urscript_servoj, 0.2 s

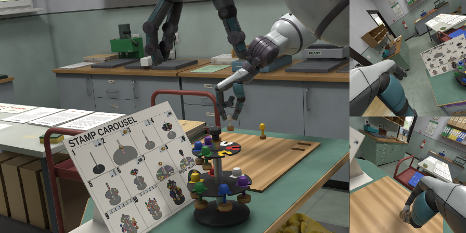R joints 114 60 -110 115 50 -49 77, 710 -228 150, 1 18 -98, 100 -2 1, 6, tips 21 38 153, 24 75 155, 8 55 88. L joints 33 74 34 111 79 -103 11, 510 605 490, 0 0 -100, -100 0 0, 119, tips 21 14 152, 30 -130 154, 6 -130 154. Torso joints 498. Base. Camera 241 1377 590, 38 -89 -25, -93 -37 -10
servoj([1.9936, 1.0538, -1.9254, 2.0018, 0.8710, -0.8497, 1.3371]) # right
rq_move(242) # right
set_thumb([0.021, 0.038, 0.153]) # right
set_index([0.024, 0.075, 0.155]) # right
set_middle([0.008, 0.055, 0.088]) # right
servoj([0.5679, 1.2891, 0.5951, 1.9291, 1.3787, -1.7924, 0.1971]) # left
rq_move(0) # left
set_thumb([0.021, 0.014, 0.152]) # left
set_index([0.030, -0.130, 0.154]) # left
set_middle([0.006, -0.130, 0.154]) # left
set_torso([0.498])
set_base([0.000, 0.000, 0.0000])

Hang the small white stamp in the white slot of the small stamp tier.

servoj([2.0237, 0.9957, -1.8942, 2.0916, 0.8558, -0.9962, 1.4790]) # right
rq_move(255) # right
set_thumb([0.022, 0.045, 0.151]) # right
set_index([0.025, 0.069, 0.154]) # right
set_middle([0.008, 0.054, 0.084]) # right
servoj([0.5688, 1.2902, 0.5942, 1.9271, 1.3794, -1.7909, 0.1961]) # left
set_torso([0.497])
set_base([0.000, 0.000, 0.0003])
